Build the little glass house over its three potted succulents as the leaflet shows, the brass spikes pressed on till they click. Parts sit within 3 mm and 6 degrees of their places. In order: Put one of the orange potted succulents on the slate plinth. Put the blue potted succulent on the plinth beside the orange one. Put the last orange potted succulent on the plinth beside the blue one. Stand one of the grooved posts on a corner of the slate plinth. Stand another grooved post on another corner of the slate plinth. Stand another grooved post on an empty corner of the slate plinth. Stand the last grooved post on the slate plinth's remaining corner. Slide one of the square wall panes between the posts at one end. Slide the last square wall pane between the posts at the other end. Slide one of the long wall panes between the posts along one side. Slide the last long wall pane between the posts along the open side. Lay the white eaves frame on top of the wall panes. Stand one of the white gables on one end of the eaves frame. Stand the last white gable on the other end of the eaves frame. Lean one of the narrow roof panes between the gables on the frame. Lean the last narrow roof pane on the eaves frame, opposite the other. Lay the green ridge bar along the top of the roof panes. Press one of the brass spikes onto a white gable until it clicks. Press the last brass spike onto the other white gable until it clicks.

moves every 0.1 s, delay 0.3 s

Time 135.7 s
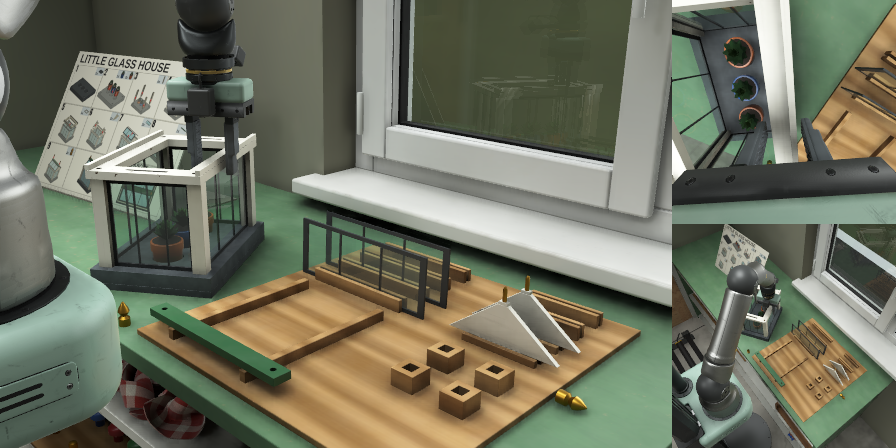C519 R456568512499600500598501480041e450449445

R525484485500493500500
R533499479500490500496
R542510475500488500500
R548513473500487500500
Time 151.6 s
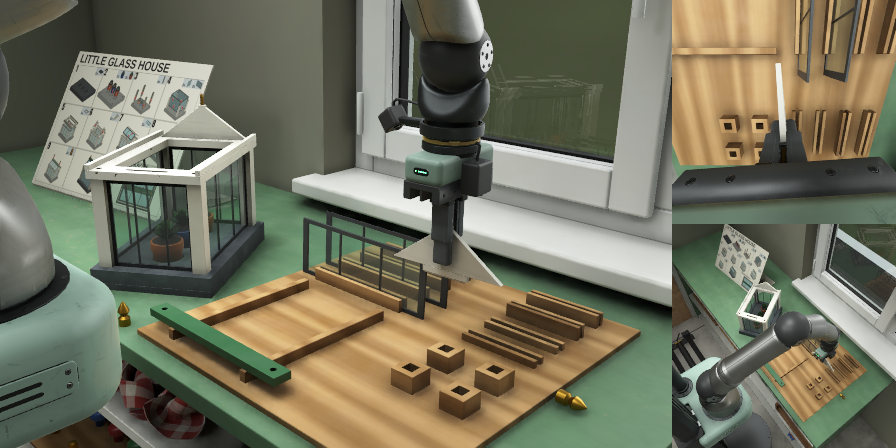C519 R531580454500600500565500576005e492452408

R451478523500493500500
R450478524500493500500
R450478523500492501500
R451479523500492501500
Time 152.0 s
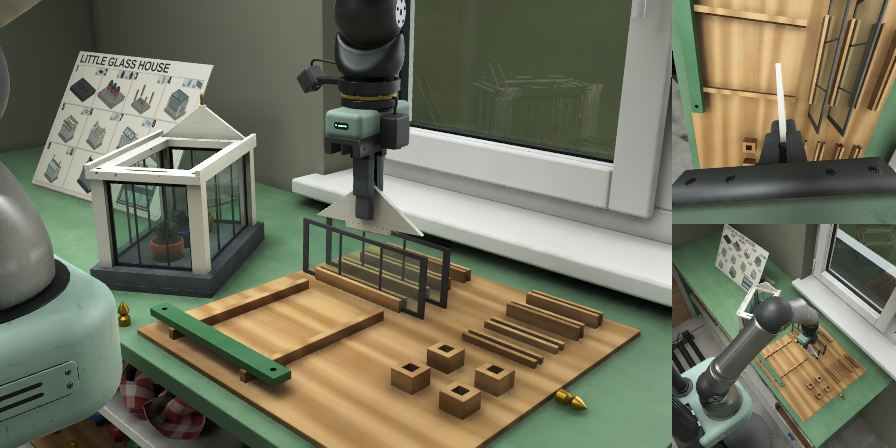C519 R506568465500600500555500584005e479443411

R451480524500493500500
R449483525500493500500
R447487525500492501500
R447491525500492501500e489501512
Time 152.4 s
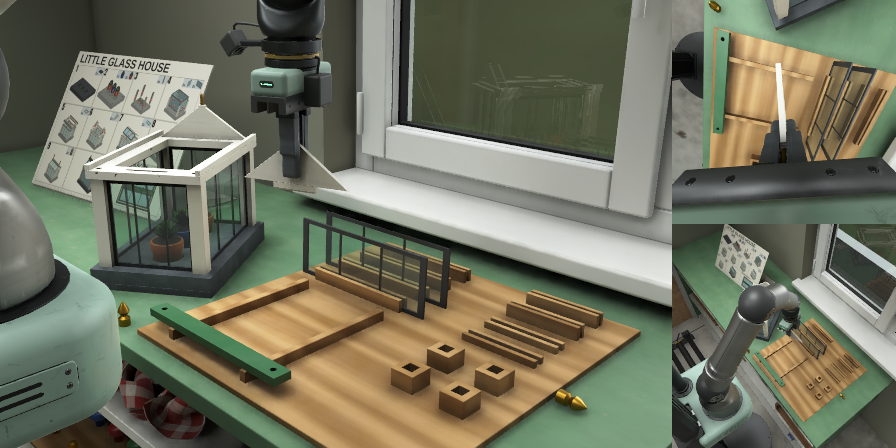C519 R484558475500600500545500589005e467436413

R448495524500492500500
R451497523500493500500
R455498521500493501500
R463502518500494501500
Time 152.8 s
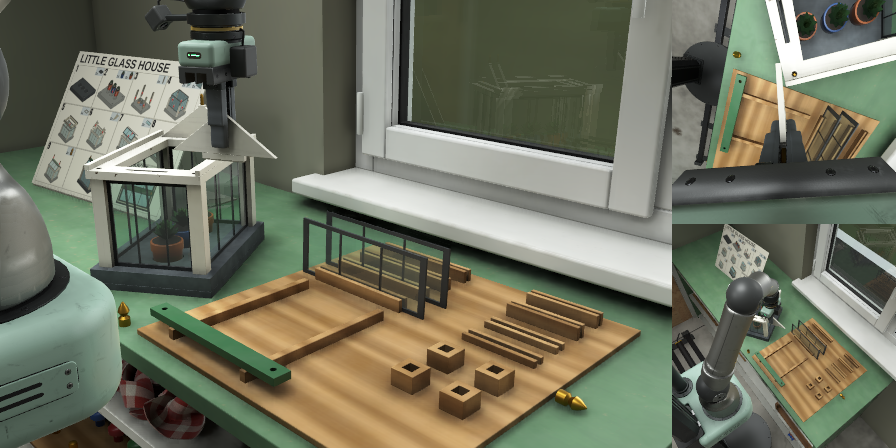C519 R464553484500600500535500594005e459435418

R470507515500495500500
R479513510
R488516505501499500500
R496511502
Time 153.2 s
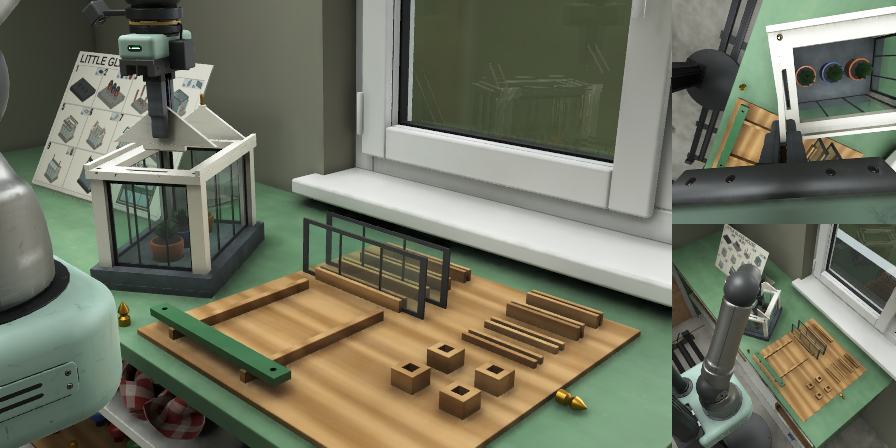C519 R441552495500600499524501597005e455437426

R499504500500499500500
hold
hold
hold
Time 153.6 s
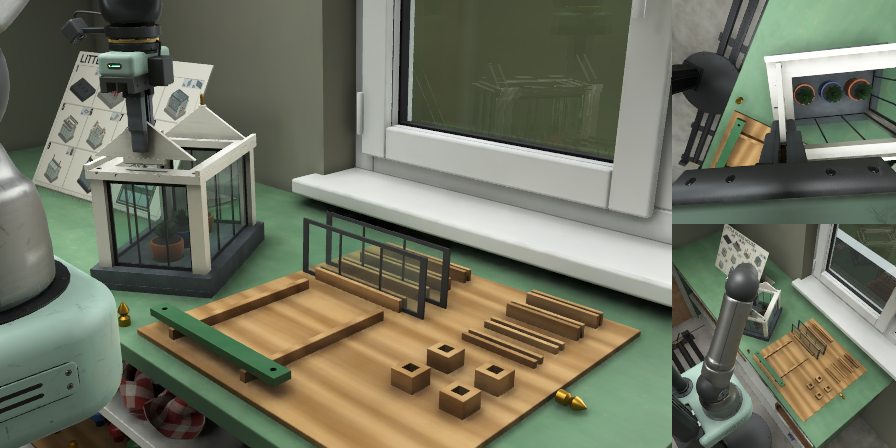C519 R435557498500600500521500598005e454440432

R500501500
R501503501
R501505501
R500506500
R500506499
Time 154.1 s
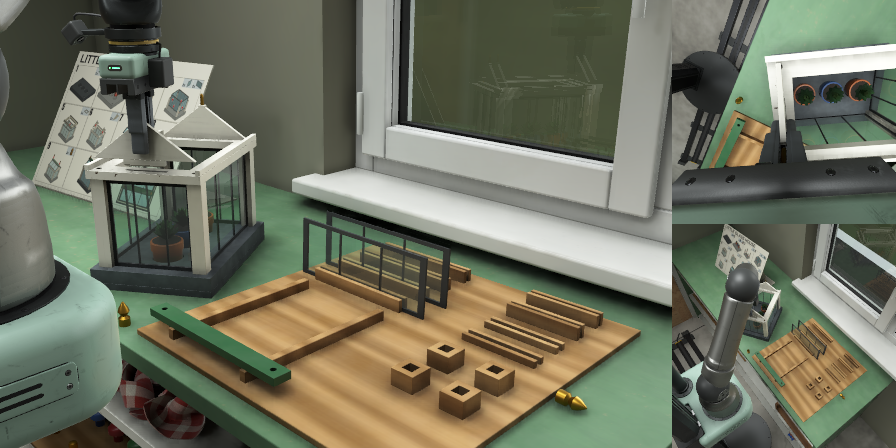C519 R435558498500600499521501598005e454441432

R500505500
R500505500
R500504500
R500503500
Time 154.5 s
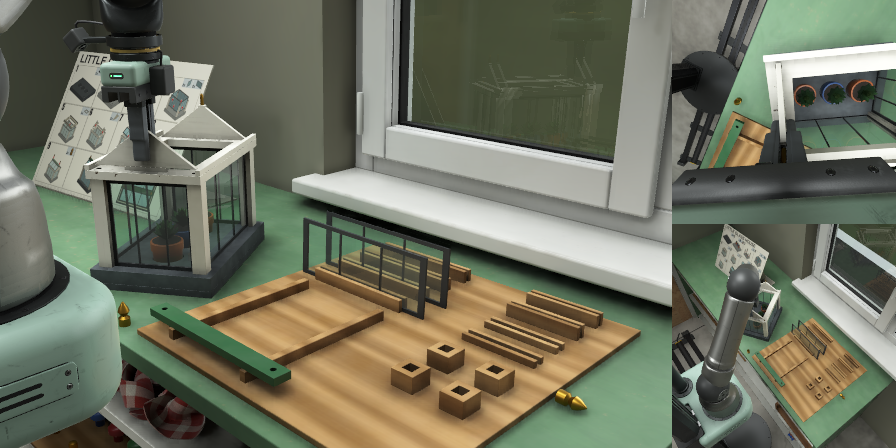C519 R435560498500600499521501598005e454442433

hold
hold
R500500500
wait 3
R500500500500500500515
hold
hold
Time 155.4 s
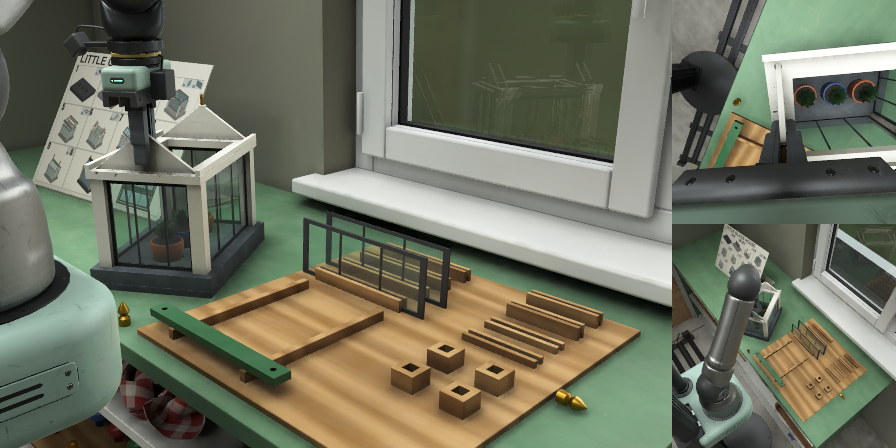C519 R435561498500600499521501598005e454442434

hold
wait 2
R500489500
R501476500
R501467499
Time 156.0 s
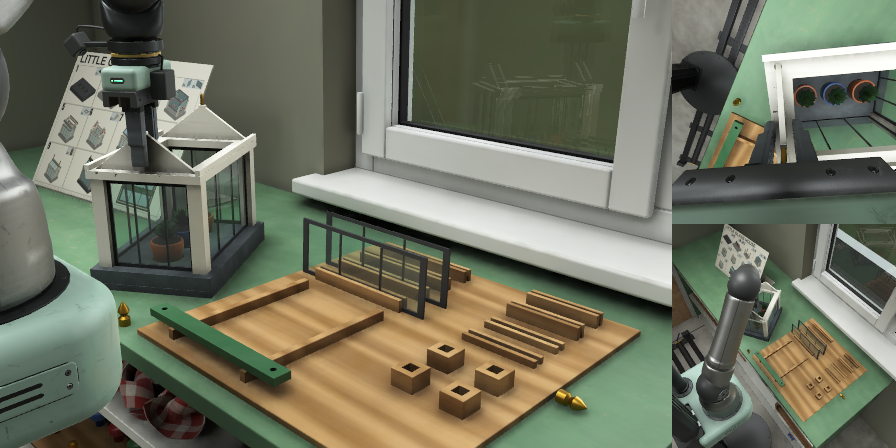C519 R435562498500600499521501598020e454442434

R503464499500501500500
R512465497500503500500
R523472495500505500500
R536488492499508500500
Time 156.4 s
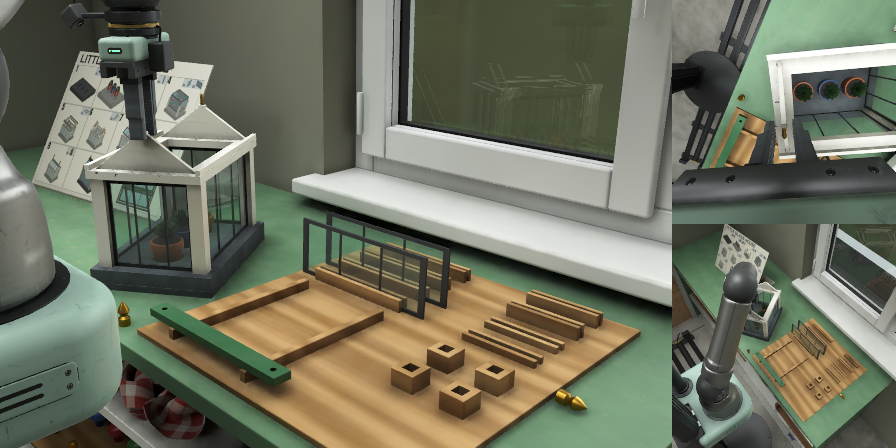C519 R435550498500600500521500598020e453438429

R545503490499510500500
R552515488500511501500
R554523488500511500500
R553529488500511500500
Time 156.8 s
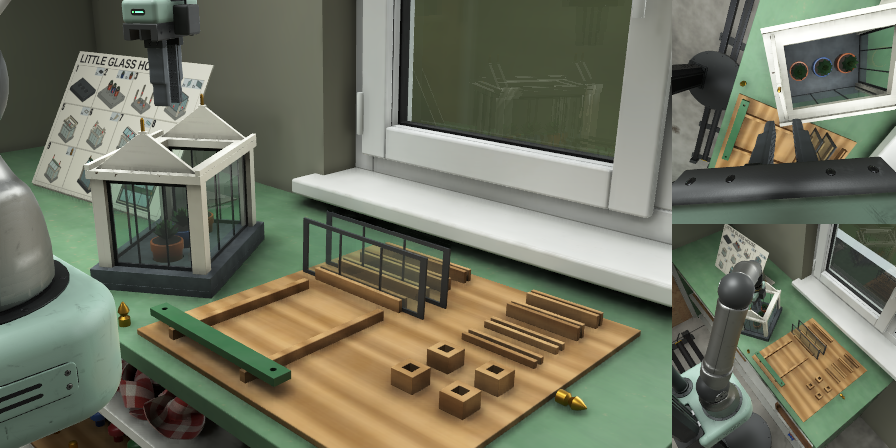C519 R448541495500600499530501595020e453434420

R551532490500511500500
R551534489500511499500
R550535489500511499500
R549534489500511500500
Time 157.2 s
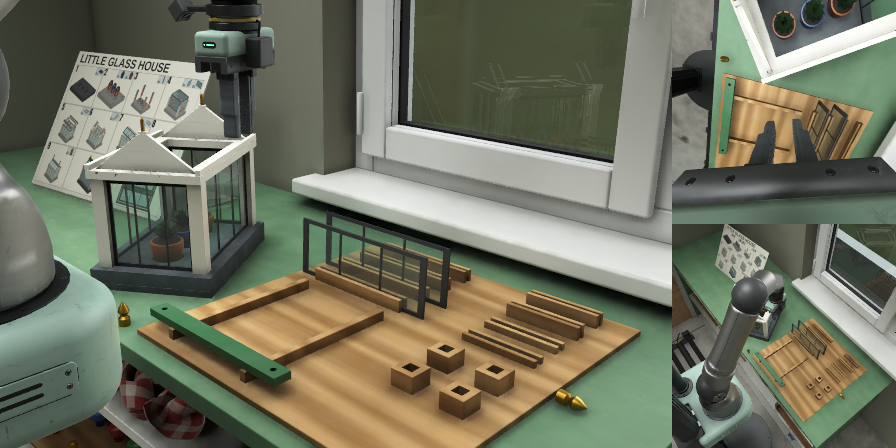C519 R468550491499600499544501590020e462437419

R550534490500511500500
R549533490500510499500
R547531490500510499500
R537525492501508499500
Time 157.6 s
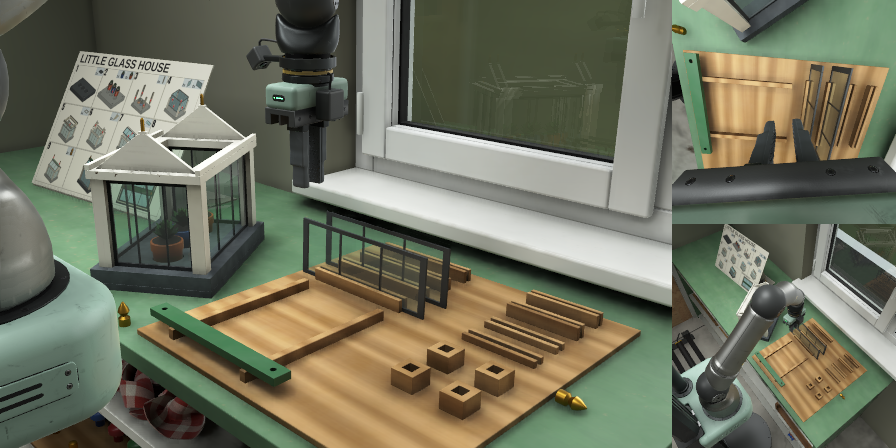C519 R493568485499600499560501580020e474445423

R525518494501505499500
R512508497500503499500
R504502499500501500500
hold
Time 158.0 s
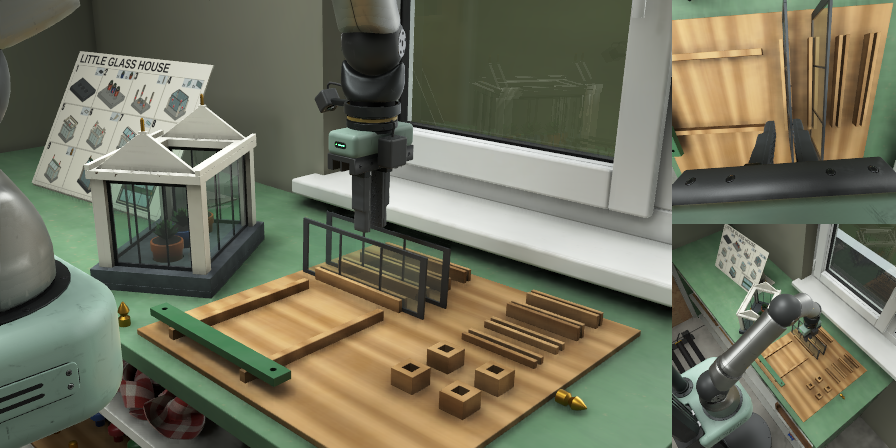C519 R512580482499600500570501571020e486455425

hold
R499508501
R500515500
R500516500
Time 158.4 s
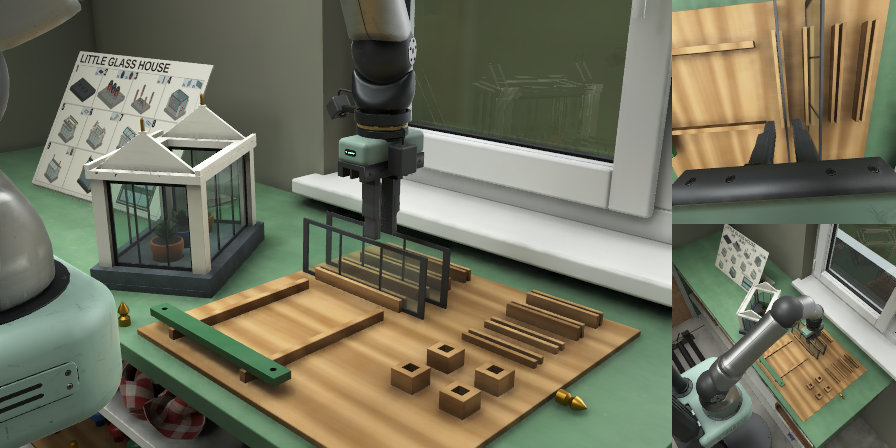C519 R514581481499600500571501570020e488457425

R500512500
hold
R500502500
R500500500500500500480
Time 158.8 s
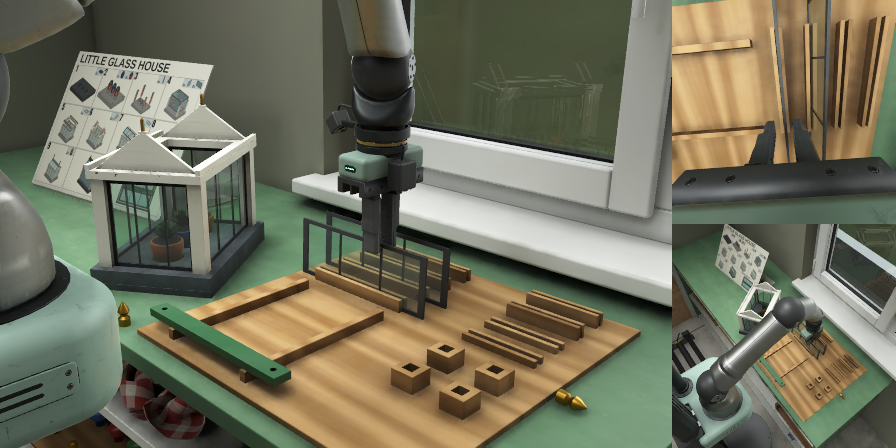C519 R513587481499600500571501570020e489460427

hold
hold
hold
hold
